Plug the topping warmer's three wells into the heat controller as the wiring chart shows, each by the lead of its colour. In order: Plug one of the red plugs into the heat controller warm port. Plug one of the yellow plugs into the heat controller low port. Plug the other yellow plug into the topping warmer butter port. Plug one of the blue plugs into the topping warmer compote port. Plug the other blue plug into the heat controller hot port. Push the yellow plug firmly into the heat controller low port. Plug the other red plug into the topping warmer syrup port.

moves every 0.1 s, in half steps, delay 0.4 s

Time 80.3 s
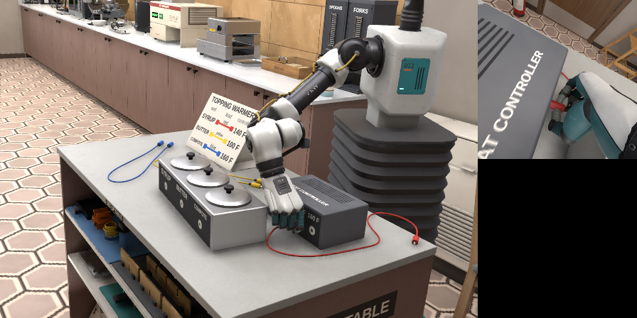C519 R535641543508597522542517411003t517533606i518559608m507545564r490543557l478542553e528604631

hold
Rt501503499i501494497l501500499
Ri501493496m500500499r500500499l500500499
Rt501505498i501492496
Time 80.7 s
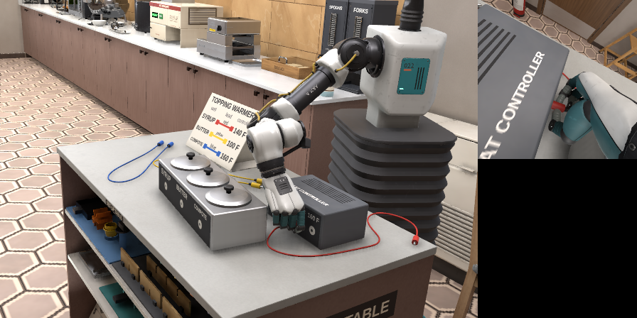C519 R536641543508597522542517411003t517534606i518559608m507545564r490543557l478542553e528604632

R504496504m500500499l500500499
Rr500501499
R505496506
R507496505
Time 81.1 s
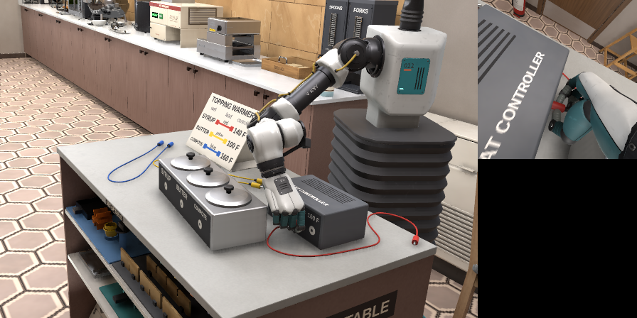C519 R536641543508597522542517411003t517533606i518558607m507545564r490543557l478542552e528604632

R507496505
hold
hold
R507496505
hold
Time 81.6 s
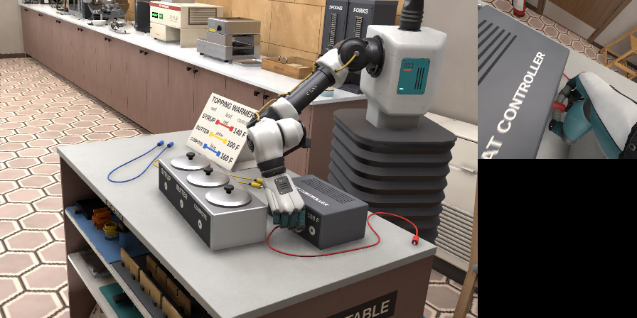C519 R536641543508597522541517411003t517534606i518558608m507545563r490543556l478542551e527604632

R507496505
R509496507
hold
R509498505
R509498505
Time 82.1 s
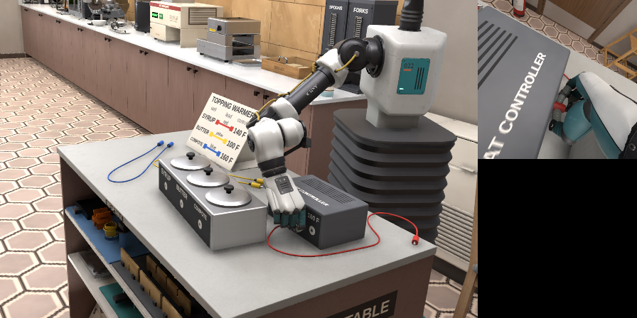C519 R536641544508597522541517411003t516534606i518558608m507545563r490543556l478542551e527604632

hold
hold
Rt503506498
Rt504507497i502491495
